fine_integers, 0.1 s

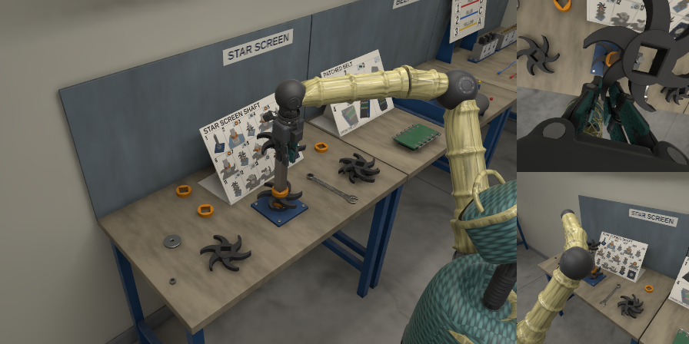R 684 -216 286, 8 -12 -99, -38 -92 8, 14. Base. Camera 212 806 1062, 39 -70 -60, -87 -49 0
68358,-21642,28585,29754,-5815,1544,1443,0,0,0

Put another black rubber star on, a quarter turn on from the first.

68428,-21769,25854,29593,-6164,1431,37,-4,4,2
